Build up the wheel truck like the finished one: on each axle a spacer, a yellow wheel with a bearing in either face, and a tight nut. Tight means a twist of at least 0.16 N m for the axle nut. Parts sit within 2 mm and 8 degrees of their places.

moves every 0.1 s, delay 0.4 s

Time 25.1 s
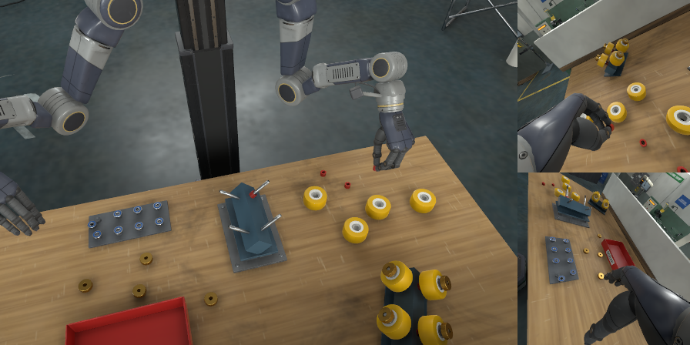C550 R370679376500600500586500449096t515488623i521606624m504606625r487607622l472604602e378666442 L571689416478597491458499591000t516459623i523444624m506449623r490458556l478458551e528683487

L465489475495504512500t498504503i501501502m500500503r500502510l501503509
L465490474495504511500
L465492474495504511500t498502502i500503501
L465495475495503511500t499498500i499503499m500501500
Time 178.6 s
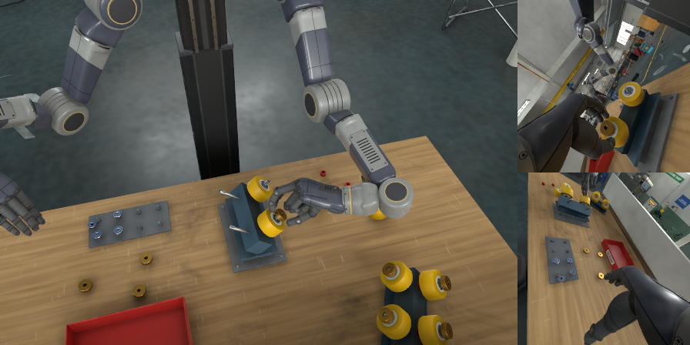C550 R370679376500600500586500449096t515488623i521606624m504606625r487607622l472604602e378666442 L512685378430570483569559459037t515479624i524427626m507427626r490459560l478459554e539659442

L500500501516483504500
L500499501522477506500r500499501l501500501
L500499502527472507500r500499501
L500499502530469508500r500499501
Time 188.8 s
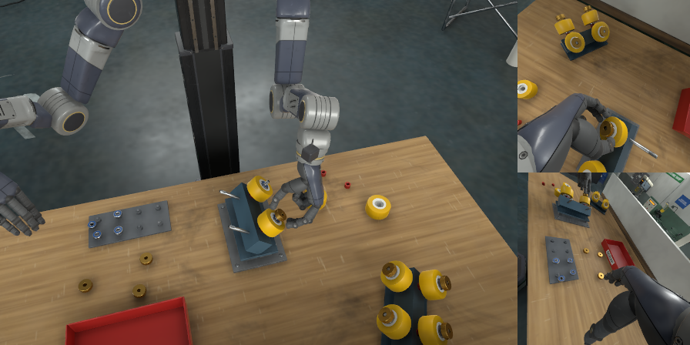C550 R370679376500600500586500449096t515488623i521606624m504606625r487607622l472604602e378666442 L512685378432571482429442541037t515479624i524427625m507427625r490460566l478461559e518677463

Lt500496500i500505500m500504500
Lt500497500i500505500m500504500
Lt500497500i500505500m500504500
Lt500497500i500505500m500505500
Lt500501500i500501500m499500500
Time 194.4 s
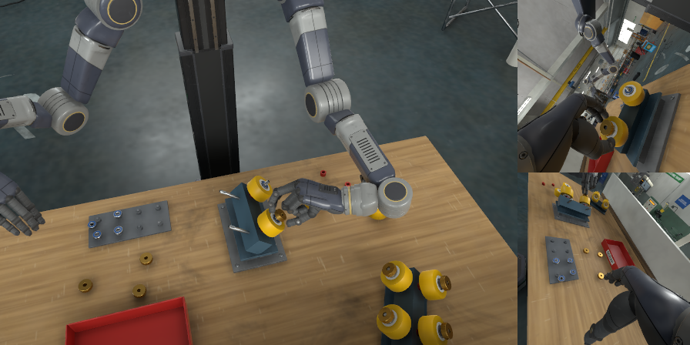C550 R370679376500600500586500449096t515488623i521606624m504606625r487607622l472604602e378666442 L512686378431570482571562466037t515479624i523427625m506427625r490459564l479461559e539662445

L500499502531468508500
L501499502531468508500
L501499501530468509500
L501499500530468509500
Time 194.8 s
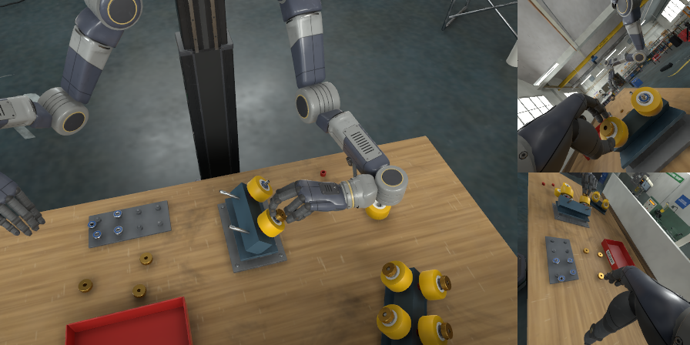C550 R370679376500600500586500449096t515488623i521606624m504606625r487607622l472604602e378666442 L512686378431570482570571509037t515479624i523427625m506427625r490459566l479461559e535670454

L500499500531468509500
L500500501531468508500
L500499501531469508500
L500499501531468509500
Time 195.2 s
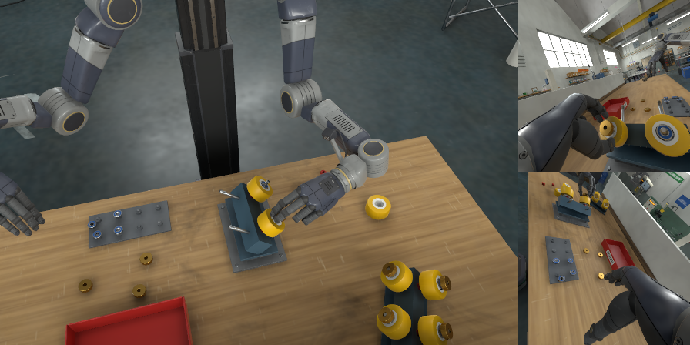C550 R370679376500600500586500449096t515488623i521606624m504606625r487607622l472604602e378666442 L512686378431570481536555575037t515479624i523427625m506427625r490460566l479461559e525681474

L500499500531468509500
L501499500531468508500
L501499500531468508500
L501499500530469508500
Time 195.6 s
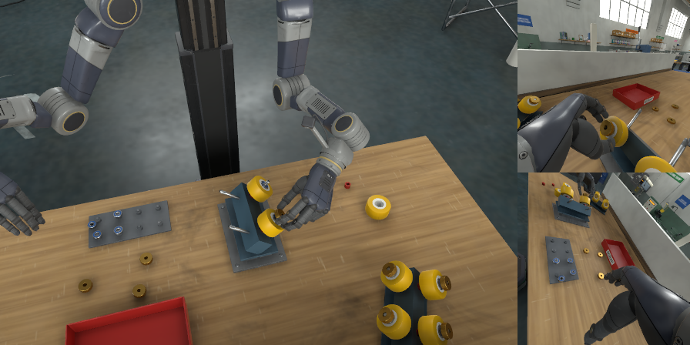C550 R370679376500600500586500449096t515488623i521606624m504606625r487607622l472604602e378666442 L512686378432571482494519598037t515479624i523427625m506427625r490460566l479461559e522682480

L501499500527473507500e492489468
L501500501522478505500
L500500501516485504500
L501500501509491502500
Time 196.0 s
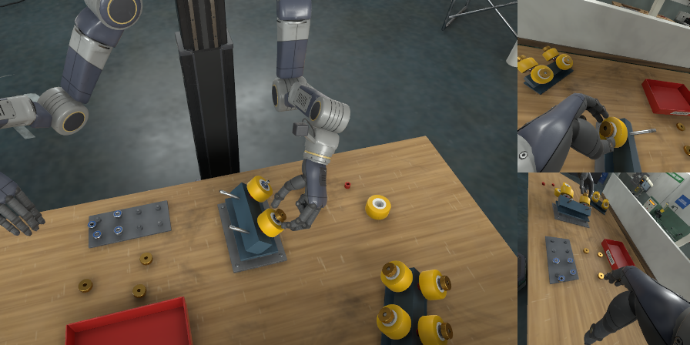C550 R370679376500600500586500449096t515488623i521606624m504606625r487607622l472604602e378666442 L512685377431570481445466576037t515479624i523427625m506427625r490460566l479461559e520680472

L501500502504496501500
hold
hold
Lt500495500i500503500m501505500
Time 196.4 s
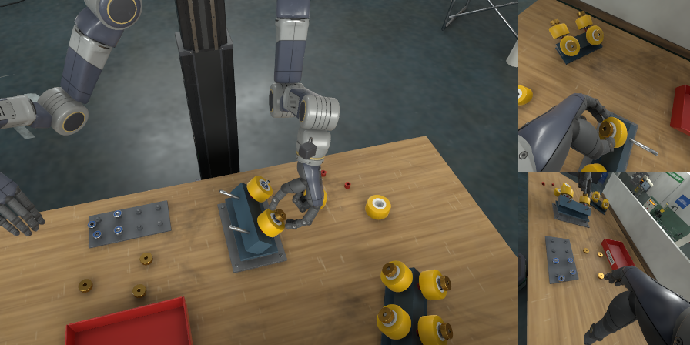C550 R370679376500600500586500449096t515488623i521606624m504606625r487607622l472604602e378666442 L512685377432571482430444546037t515479624i523427625m506427625r490460566l479461559e518677465

hold
Li500504500
Lt500496500i500503500m500505500
Lt500496500i500503500m500505500
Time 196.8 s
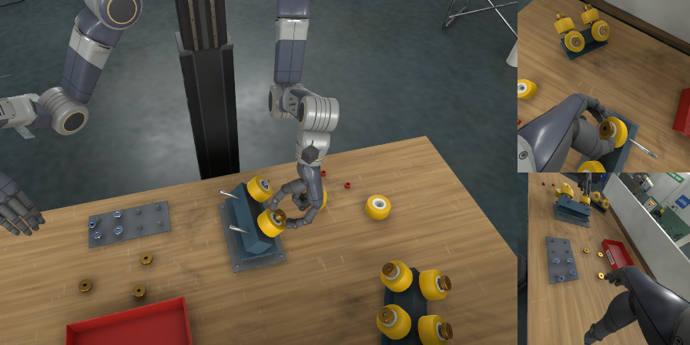C550 R370679376500600500586500449096t515488623i521606624m504606625r487607622l472604602e378666442 L512686377432571482429442541036t515478624i523427625m506428625r490460566l479461559e518677463

Lt500499500i500503500m500505500
L500499501499502500500t500501500i500503501m500499500
L500499501496505499500i500503501
L500500502492508498500i500504500
L501500502486513496500i500506500
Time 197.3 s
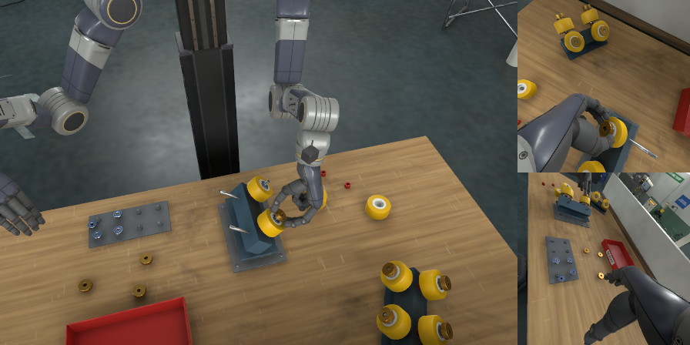C550 R370679376500600500586500449096t515488623i521606624m504606625r487607622l472604602e378666442 L512686377432571482429442541026t515474625i523432625m507434626r490460566l479461559e518677463

L501500502481519495500i500506500
L501500502477523495500t500494499i500503499m500503499
L501499502475525494500t501488497i499505498m499506498r500500497l500499498
L501499503475526494500t501482495i499508497m499509497l501500497
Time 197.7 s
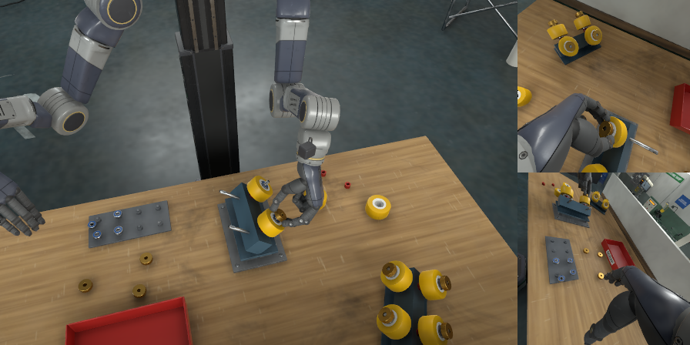C550 R370679376500600500586500449096t515488623i521606624m504606625r487607622l472604602e378666442 L512686377432571482434451557026t515475625i524436626m507433626r490460566l479461559e518679468

L501500502474526494500i498509497r500500497l501499497
L502500502474525494500t500484496i498510497m500509497r500500497l501499497
L502500502474525494500m500508497r500500497
L502500502474526494500t499484496l500500498
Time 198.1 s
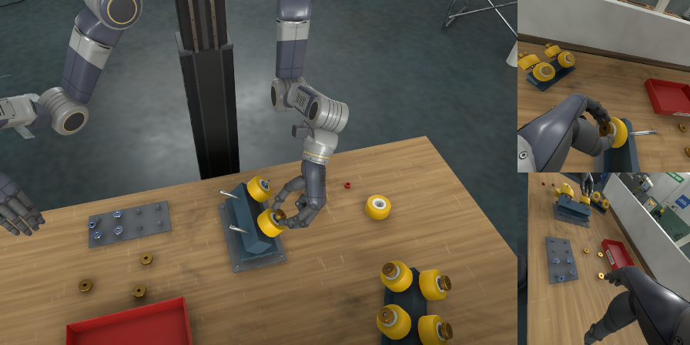C550 R370679376500600500586500449096t515488623i521606624m504606625r487607622l472604602e378666442 L511686377432571482455478587022t516473624i524437626m506434625r490460565l478461558e520681476

L502500502475526494500r500500497l500500498
L502500502475526494500
L502500501474526494500r500499497l500499498
L502501501474526494500
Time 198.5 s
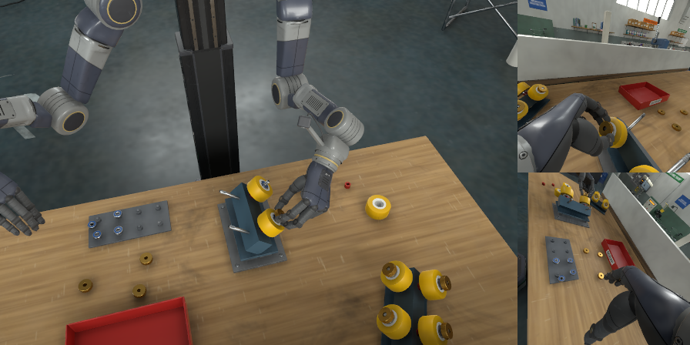C550 R370679376500600500586500449096t515488623i521606624m504606625r487607622l472604602e378666442 L511685378431570482498523597021t516472624i523437626m506435625r490460561l479460555e522682480

L502501501474526494500
L502500501474526493500t498484495r500499499l500499499
L502500500475526493500
L502500500475526493500
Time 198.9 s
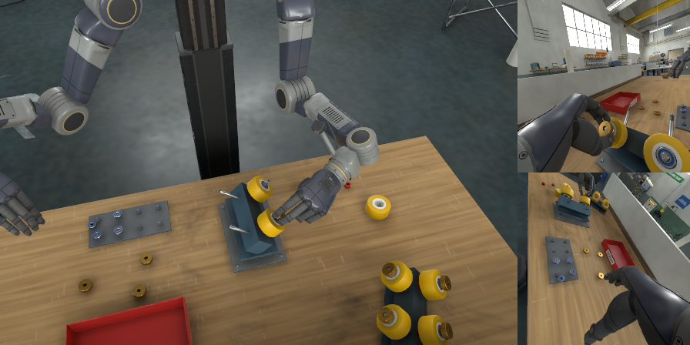C550 R370679376500600500586500449096t515488623i521606624m504606625r487607622l472604602e378666442 L511685378431570482537556574021t516472624i523437626m506435625r490459558l479459552e526680472

L502500500474526494500r500499499l500500499
L502500500474527494500
L502500500476526493500
L502499500478523494500
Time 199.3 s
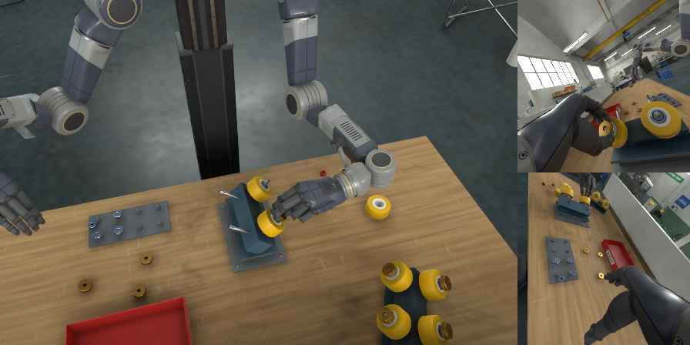C550 R370679376500600500586500449096t515488623i521606624m504606625r487607622l472604602e378666442 L511686378431570482562570535021t516472624i523437626m506435625r490459557l478458551e530676463

L501499500482518495500
L501499500488513496500
L501499500493508497500t497485496i499510497r499499500
L501499500496504499500
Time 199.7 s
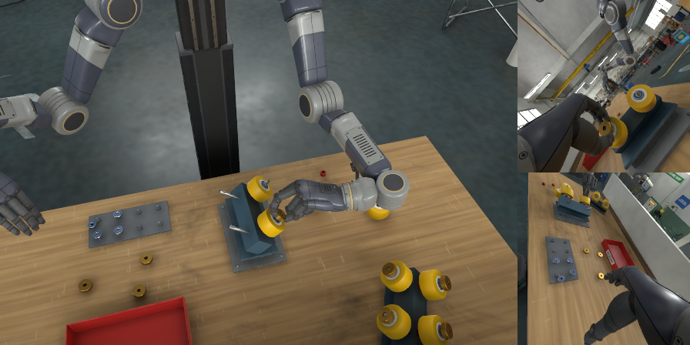C550 R370679376500600500586500449096t515488623i521606624m504606625r487607622l472604602e378666442 L511686378430570482572567482021t516472624i523437626m506435625r490458556l478458551e537666449

hold
hold
Lt498487496i499508497m500508497
Lt499495499i499503499m500503499
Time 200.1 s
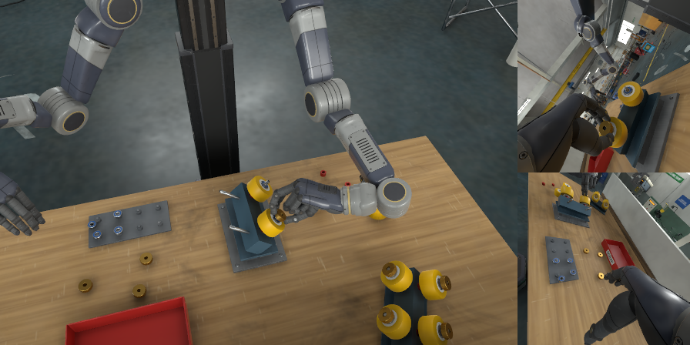C550 R370679376500600500586500449096t515488623i521606624m504606625r487607622l472604602e378666442 L511686378430570482569559458021t515472624i524437626m506435625r490457556l478458551e540659443

Lt500501500i500499500m500499500
Lt500502500i500498500m500498500
Lt500503500i500497500m500497500
Lt500504500i500497500m500497500
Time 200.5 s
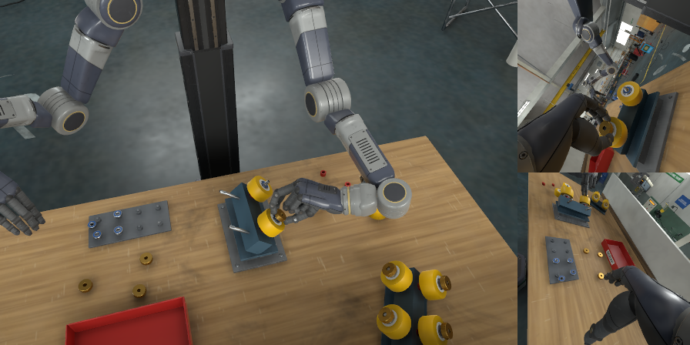C550 R370679376500600500586500449096t515488623i521606624m504606625r487607622l472604602e378666442 L511686378430569482569559458022t515472624i524437626m506434625r490457556l478458551e540659443

Lt500506500i499491500m500494500r500502503l500501503
Lm500496500r500503504
Li499495500r500502507l501502506
Ll501501503
Li500501500r500500504
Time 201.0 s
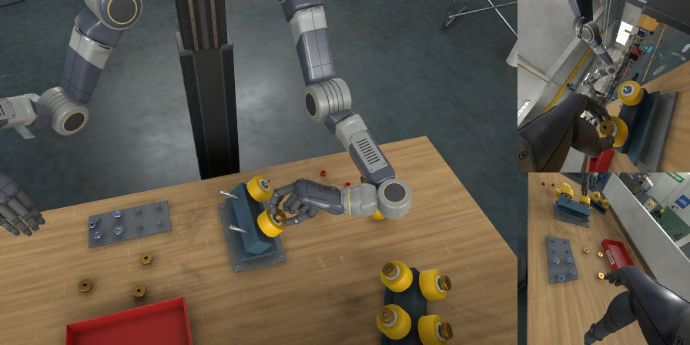C550 R370679376500600500586500449096t515488623i521606624m504606625r487607622l472604602e378666442 L512686378430570482569559458029t515476624i525432626m506430625r490457556l478458551e540659443

L500499501503497501500l500500502
L500499501507493502500r500500502
L500499502513486503500r500500502
L501499502519480505500l500500502
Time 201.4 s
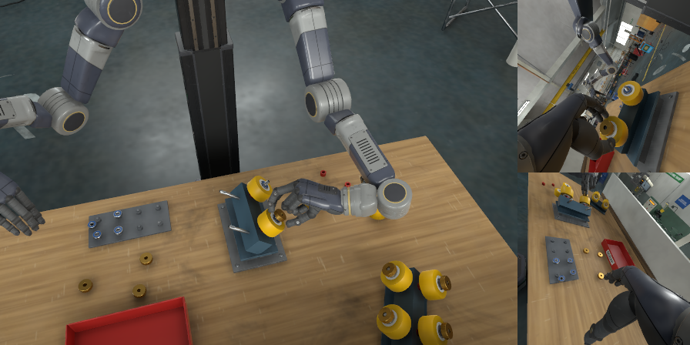C550 R370679376500600500586500449096t515488623i521606624m504606625r487607622l472604602e378666442 L512686378430570482569559458038t515480624i524426626m506427625r490460563l478460556e540659443

L501500502525475507500
L500500502529470508500l501500501
L499499502530468508500
L500499502531468508500
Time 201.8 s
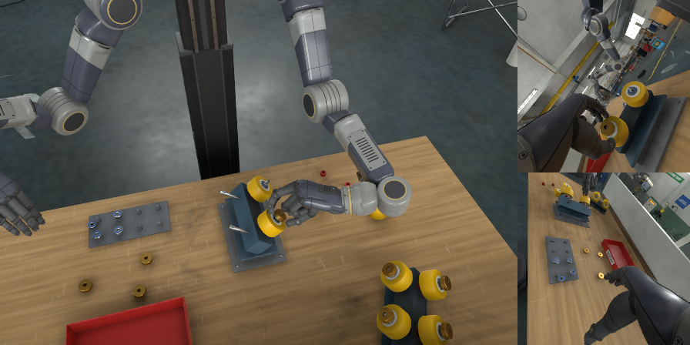C550 R370679376500600500586500449096t515488623i521606624m504606625r487607622l472604602e378666442 L511686378431570482572566479038t515480624i524427626m506427625r490460565l478460558e537665449

L500499501531468509500
L500499501531468509500
L501499501531469508500
L501498501531468508500
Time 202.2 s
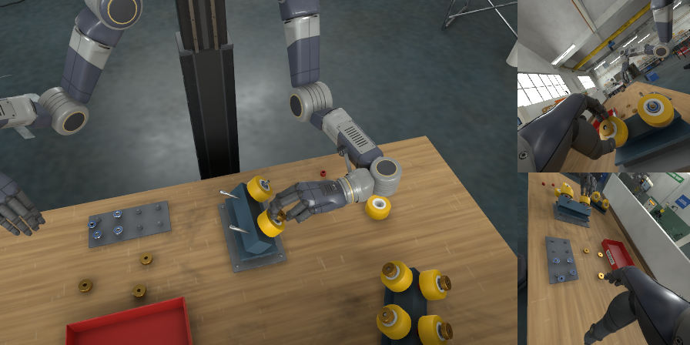C550 R370679376500600500586500449096t515488623i521606624m504606625r487607622l472604602e378666442 L511686378431570482559569541038t515480624i524427626m506427625r490460566l479460559e529677464

L500499501531468508500
L500499501530468509500
L500499501531468509500
L500499501531468508500
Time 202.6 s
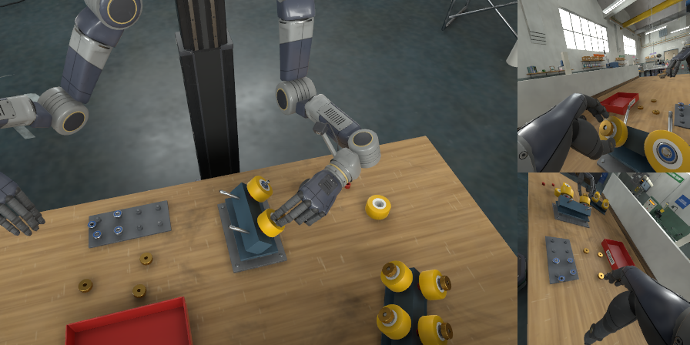C550 R370679376500600500586500449096t515488623i521606624m504606625r487607622l472604602e378666442 L512686378432571482519541589038t515480624i524427626m506427625r490460566l479460559e523682478

L501499500531468508500
L502500500531468508500
L501500500529471507500
L501500500525475506500
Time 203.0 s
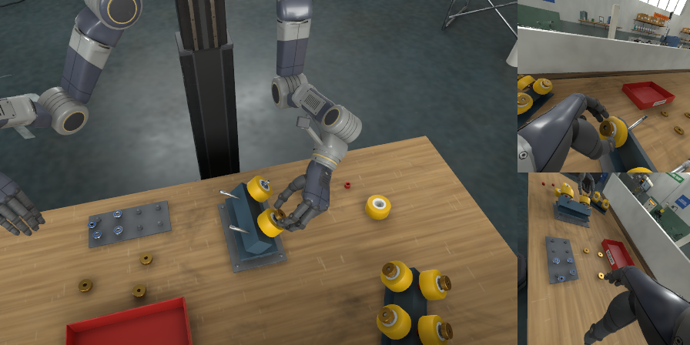C550 R370679376500600500586500449096t515488623i521606624m504606625r487607622l472604602e378666442 L511686378431570482470495595038t515480624i524427626m506427625r490460566l479460559e521682480

L501499501518481505500
L501499501512488503500
L501499502507494502500
hold
